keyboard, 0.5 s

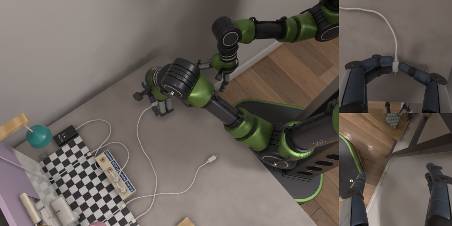R 118 1007 548, -46 88 -8, -85 -41 32, 126, tips 0 -75 146, 12 74 147, -12 74 147. L -59 866 383, -16 98 -14, -57 3 82, 9, tips 0 13 129, 12 -12 130, -12 -12 130. Camera 1684, -2 92 38, 100 2 0

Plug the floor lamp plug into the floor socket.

L> a17 r18 s25 k8 q2 j12 x9
